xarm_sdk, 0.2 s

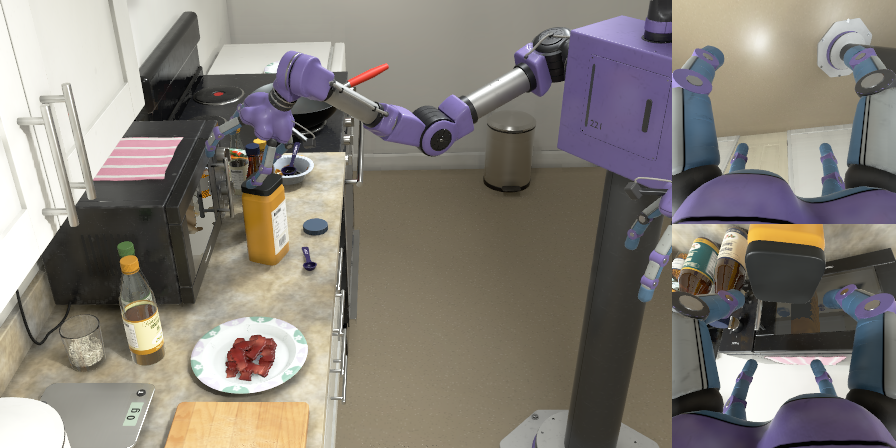R 808 -506 274, 34 -50 -80, 92 -2 40, 144, tips 0 -82 179, 81 0 179, 0 81 179, -81 0 179. L 444 406 289, 0 0 -100, 0 -100 0, 195, tips 0 110 179, 110 0 179, 0 -110 179, -110 0 179. Camera 1510 968 1036, -47 -72 -51, -82 56 -4
right.set_servo_cartesian([807.6, -505.8, 273.5, 153.4, 27.1, 76.2])
right.set_gripper_position(624)
right.move_thumb(0.0, -81.8, 178.8)
right.move_index(81.5, 0.2, 179.2)
right.move_middle(0.0, 81.3, 178.9)
right.move_ring(-81.0, -0.1, 178.9)
left.set_servo_cartesian([443.8, 405.8, 289.3, -180.0, 0.0, 0.0])
left.set_gripper_position(850)
left.move_thumb(0.0, 109.8, 178.8)
left.move_index(109.9, 0.0, 178.8)
left.move_middle(0.0, -109.9, 178.8)
left.move_ring(-109.9, 0.0, 178.8)

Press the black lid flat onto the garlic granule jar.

right.set_servo_cartesian([807.7, -505.9, 272.7, 153.5, 27.1, 76.2])
right.set_gripper_position(625)
right.move_index(81.8, 0.2, 179.2)
right.move_middle(0.0, 81.7, 178.9)
right.move_ring(-80.8, -0.1, 178.7)
left.set_servo_cartesian([443.9, 405.7, 289.3, -180.0, 0.0, 0.0])
